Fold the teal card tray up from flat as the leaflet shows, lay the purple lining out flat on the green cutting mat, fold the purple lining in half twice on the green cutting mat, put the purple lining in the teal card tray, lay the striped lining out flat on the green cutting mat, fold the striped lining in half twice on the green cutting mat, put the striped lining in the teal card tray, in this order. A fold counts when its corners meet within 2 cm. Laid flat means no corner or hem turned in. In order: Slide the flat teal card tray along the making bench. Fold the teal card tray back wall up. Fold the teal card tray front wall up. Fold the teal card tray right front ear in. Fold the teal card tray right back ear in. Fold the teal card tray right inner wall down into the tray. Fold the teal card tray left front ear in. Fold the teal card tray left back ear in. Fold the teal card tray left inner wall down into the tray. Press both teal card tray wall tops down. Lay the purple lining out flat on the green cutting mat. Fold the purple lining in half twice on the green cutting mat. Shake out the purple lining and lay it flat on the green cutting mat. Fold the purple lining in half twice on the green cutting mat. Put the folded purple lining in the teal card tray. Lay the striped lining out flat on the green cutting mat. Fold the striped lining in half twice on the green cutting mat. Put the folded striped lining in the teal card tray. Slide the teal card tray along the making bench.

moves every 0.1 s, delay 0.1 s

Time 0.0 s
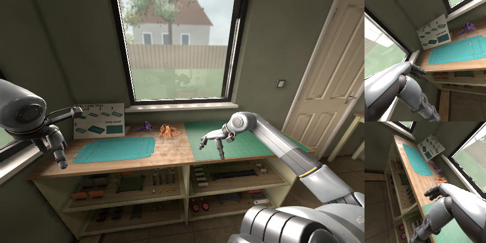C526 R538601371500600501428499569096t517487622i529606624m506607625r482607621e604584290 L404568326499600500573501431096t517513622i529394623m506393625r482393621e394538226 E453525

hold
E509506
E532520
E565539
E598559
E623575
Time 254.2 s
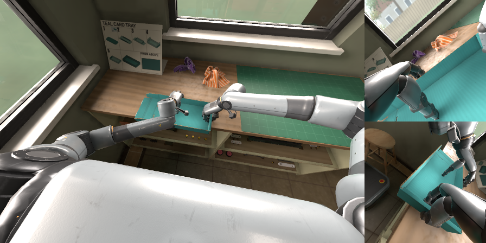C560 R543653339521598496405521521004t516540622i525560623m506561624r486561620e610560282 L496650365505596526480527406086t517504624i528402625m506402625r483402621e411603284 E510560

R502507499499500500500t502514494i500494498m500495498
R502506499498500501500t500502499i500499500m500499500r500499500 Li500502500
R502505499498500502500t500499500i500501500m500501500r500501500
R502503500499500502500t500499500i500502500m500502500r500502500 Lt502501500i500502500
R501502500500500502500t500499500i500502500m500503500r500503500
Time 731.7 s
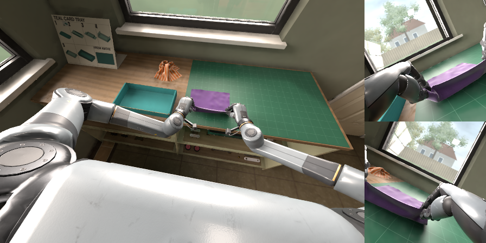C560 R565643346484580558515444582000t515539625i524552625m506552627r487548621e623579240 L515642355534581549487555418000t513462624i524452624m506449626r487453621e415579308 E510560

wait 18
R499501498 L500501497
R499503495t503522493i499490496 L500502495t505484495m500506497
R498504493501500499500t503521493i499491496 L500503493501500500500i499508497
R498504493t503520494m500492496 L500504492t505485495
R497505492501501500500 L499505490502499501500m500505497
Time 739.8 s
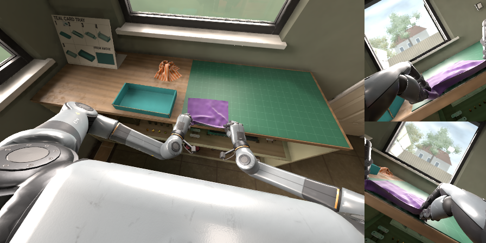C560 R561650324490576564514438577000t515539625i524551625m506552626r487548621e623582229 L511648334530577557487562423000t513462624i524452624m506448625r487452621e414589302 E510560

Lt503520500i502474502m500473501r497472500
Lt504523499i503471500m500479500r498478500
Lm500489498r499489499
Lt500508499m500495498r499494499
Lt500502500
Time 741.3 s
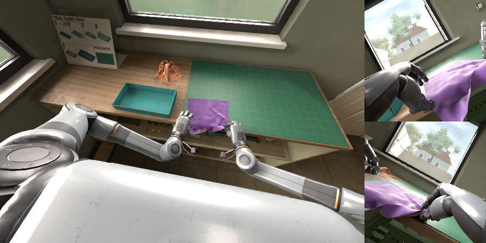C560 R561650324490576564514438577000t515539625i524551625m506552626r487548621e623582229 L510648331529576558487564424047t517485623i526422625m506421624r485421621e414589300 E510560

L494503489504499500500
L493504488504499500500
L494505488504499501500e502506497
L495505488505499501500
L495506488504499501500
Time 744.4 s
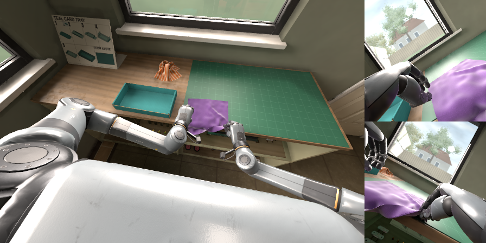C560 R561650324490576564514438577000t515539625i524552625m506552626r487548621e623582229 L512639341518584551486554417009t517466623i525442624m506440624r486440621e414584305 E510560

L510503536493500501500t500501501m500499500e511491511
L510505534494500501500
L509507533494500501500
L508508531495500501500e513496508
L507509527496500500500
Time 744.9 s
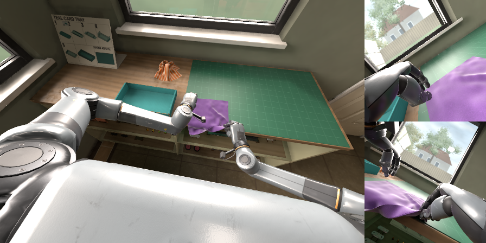C560 R561649324490576564514438577000t515539625i524552625m506552626r487548621e623582229 L517641360516590540485542411009t517466624i525441624m506440624r486440621e420580310 E510560

L506510523498500500500
L504512518499500500500
L503511514
L501507507
hold
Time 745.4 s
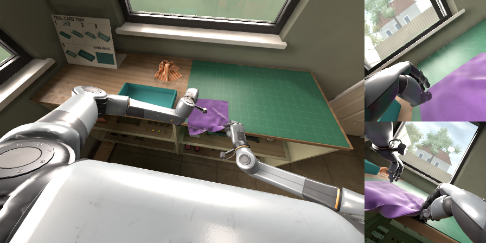C560 R561649324490576564514438577000t515539625i524552625m506552626r487548621e623582229 L520648372515592536485538409009t517466624i525441624m506440624r486440621e427581312 E510560

hold
L500500499
hold
L500503500
L500505500
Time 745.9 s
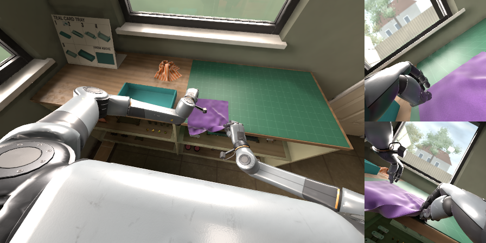C560 R561649324490576564514438577000t515539625i524552625m506552626r487548621e623582229 L520648372516592536485538409009t517466624i525441624m506440624r486440621e427582312 E510560

L499505500
L499503500
hold
hold
hold
L500500500
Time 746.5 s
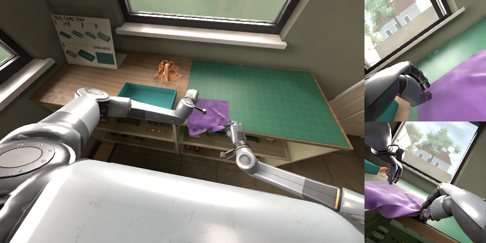C560 R561649324490576564514438577000t515539625i524552625m506552626r487548621e623582229 L520650372516592536485538409009t517466624i525441624m506440624r486440621e427583312 E510560

L500501500
L500502500
hold
L500501502t500501500
L501501503
L501501505
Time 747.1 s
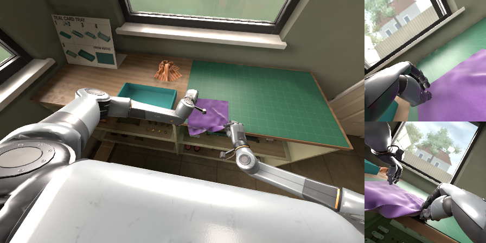C560 R561649324490576564514438577000t515539625i524552625m506552626r487548621e623582229 L520650372516592536485538409009t517465623i525441624m506440624r486440621e428583312 E510560

R500500500 L500500507
L500499509t500502500
L501499510
L501498510
L501498511t500500501
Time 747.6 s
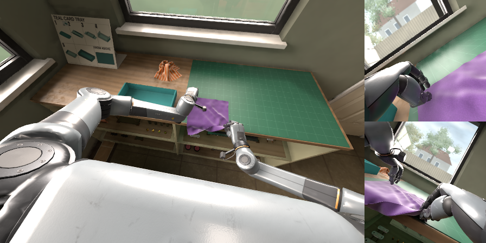C560 R561649324490576564514438577000t515539625i524552625m506552626r487548621e623582229 L521650376516592536485538409010t517467623i525441624m506440624r486440621e429583312 E510560

L501499510t500499500
L501500510t500499500
L501500508
L500500506
L500500503
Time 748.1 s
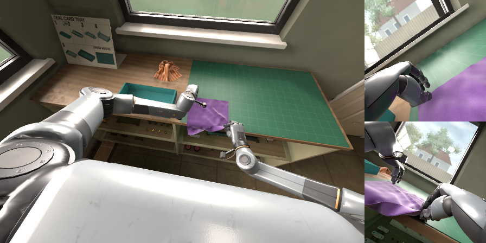C560 R561649324490576564514438577000t515539625i524552625m506552626r487548621e623582229 L521650382515592536485538409010t517466623i525441624m506440624r486440621e431583313 E510560

L500501502
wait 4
L500501500
hold
hold
hold
L501502501
Lt500501501
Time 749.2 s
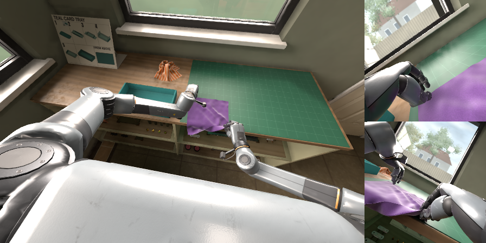C560 R561649324490576564514438577000t515539625i524552625m506552626r487548621e623582229 L521650382516592536485538409009t517465623i525441624m506440624r486440621e431583313 E510560

L500501502
L500501505t500502501
L501501507t500503500
L501500509t499503500
L501500510
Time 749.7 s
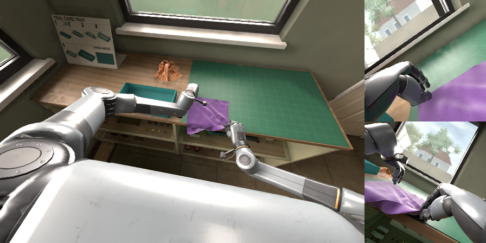C560 R561649324490576564514438577000t515539625i524552625m506552626r487548621e623582229 L522650385516592536485538409009t517466623i525441624m506440624r486440621e433583313 E510560

L501499510
L500499509
L501499507
L501499505t500499500
L501500503
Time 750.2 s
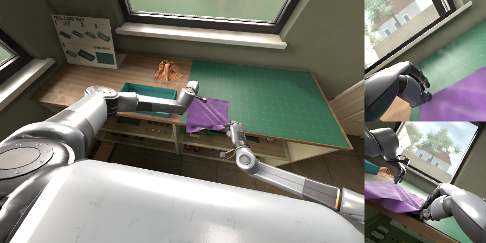C560 R561649324490576564514438577000t515539625i524552625m506552626r487548621e623582229 L522650389516592536485538409011t516468624i525441624m506440624r486440621e434583314 E510560

hold
L500501501
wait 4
Lt500499500
hold
L499498498
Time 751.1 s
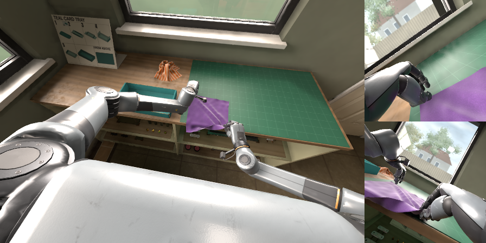C560 R561649324490576564514438577000t515539625i524552625m506552626r487548621e623582229 L522650389516592536485538409009t517466624i525441624m506440624r486440621e435583314 E510560

L499493494
L498488490
L498486485501500500500t500501500
L496486481502500500500
L496488475503500499500e484496497
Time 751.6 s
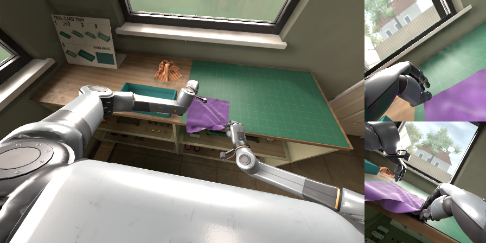C560 R561649324490576564514438577000t515539625i524552625m506552626r487548621e623582229 L521645384516592537485539409009t517466624i525441624m506440624r486440621e431581314 E510560

R500500499 L495489471504500498500
R500500498501500499500 L494490468504500498500
R499500498 L494491465504500499500
R499501497502500499500 L494493464505500499500e486503492
R499501496503501499500 L494496464506500499500
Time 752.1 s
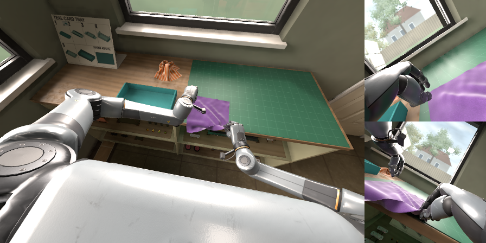C560 R561649324490576565513437576000t515539625i524552625m506552626r487548621e623582228 L518639367518588544486546413010t517466624i525441624m506440624r486440621e422582310 E510560

R498501496503501499500 L494498464507501498500
R498501496503501499500 L494499463507501498500e490508489
R498501496504500498500 L493500463508500498500
R499502496504501498500 L494502463508500499500
R499502496503501499500 L494504463507501499500e496511490
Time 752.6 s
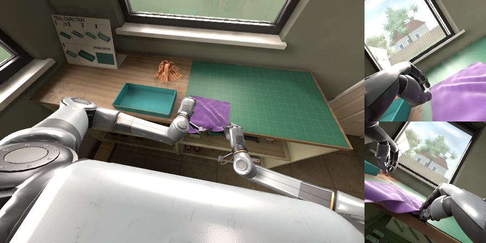C560 R560650322493571570512431572000t515539625i524551625m506552626r487548621e622585228 L515638348521580555487559420010t517466624i525441624m506440624r486440621e416586304 E510560

R499502495503501499500 L494504463508501498500
R499502495504500499500 L493507464509500498500
R500502495504500499500 L494509465509500498500e503516489
R500503496504501499500 L495511467510500498500
R500503496503501499500 L495512469510500499500
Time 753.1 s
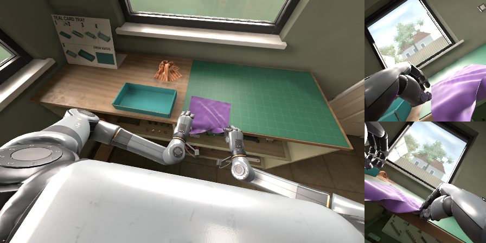C560 R560651319495567574512427567000t515539625i524551625m506552626r487548621e620587227 L511641328524570568489571431010t517466624i525441624m506440624r486440621e415593298 E510560

R500503496503500499500 L496512473509500499500
R500502496503500499500 L497511477508500499500e508512491
R499502497 L497510480506500499500
R500502498501501499500 L498509485503500499500
L499505493
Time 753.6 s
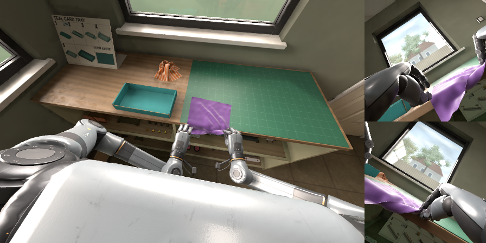C560 R560652318497563577511423563000t515539625i524551625m506552626r487548621e619589226 L509646315526558577491581442010t517467624i525441624m506440624r486440621e418601292 E510560

R500500500500500500500
L500500500500500500500
hold
hold
L502494506498500500500
L504489514496500501500
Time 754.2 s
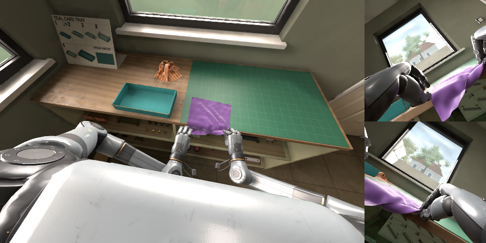C560 R560653318498563578511423563000t515539625i524551625m506552626r487548621e619589226 L509647315526558577491581442010t517467624i525441624m506440624r486440621e418602291 E510560

L505487520494500502500
L506486523493500501500e496486513
L507487526491500501500
L509489530490500502500
L510491533489500503500e501486513
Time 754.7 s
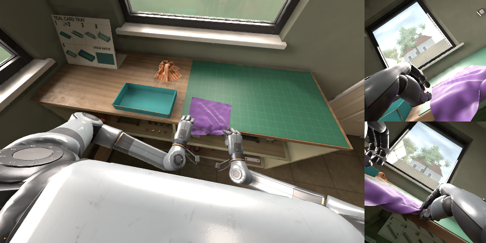C560 R560652318498563578511423563000t515539625i524551625m506552626r487548621e619589226 L513640329524570567489571430010t517467624i525441624m506440624r486440621e416595298 E510560

L511494535490499503500
L511497537490499502500
L511499537490499502500e507489514
L511500538490500503500
L511502539490500503500
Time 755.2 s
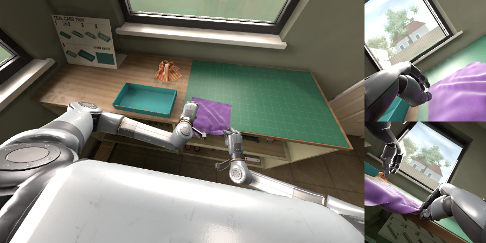C560 R560652318498563578511423563000t515539625i524551625m506552626r487548621e619589226 L519639346519582554487557419010t517467624i525441624m506440624r486440621e419590303 E510560

L510504537490499502500e513491512
L510506536491499502500
L510508534493500501500
L508511532494500501500e515496508
L506512527496500501500
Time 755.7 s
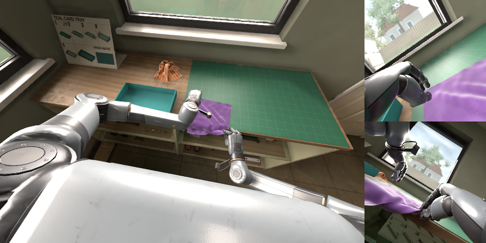C560 R560652317498563578511423563000t515539625i524551625m506552626r487548621e619589226 L524642365516590540485542410010t517467624i525441624m506440624r486440621e426586309 E510560

L504513521497500501500
L503514515
L502513510
L500508505
hold
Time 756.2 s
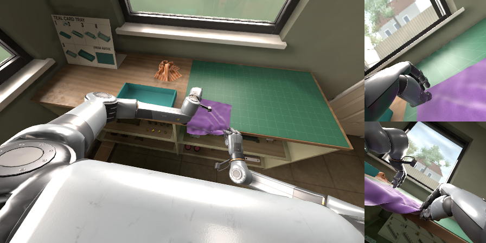C560 R560652317498563578511423563000t515539625i524551625m506552626r487548621e619589226 L526649375515592536485538409010t517467624i525441624m506440624r486440621e432586311 E510560

hold
hold
L500501500
hold
L500501500
L500501500
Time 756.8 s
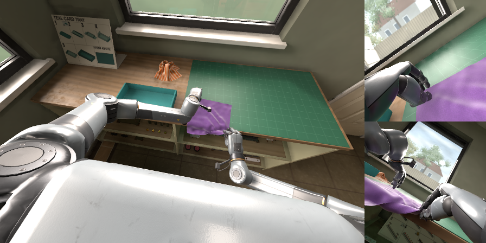C560 R560652318498563578511423563000t515539625i524551625m506552626r487548621e619589226 L526650375515592536485538409010t517467624i525441624m506440624r486440621e433587311 E510560

L500502500
hold
L500502501
hold
L500501501
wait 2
Rt503516495i500495498m500495497r500502500
Rt502502498i501505500m500506498r499507500
Rt502489499i501516501m500515499r498518501
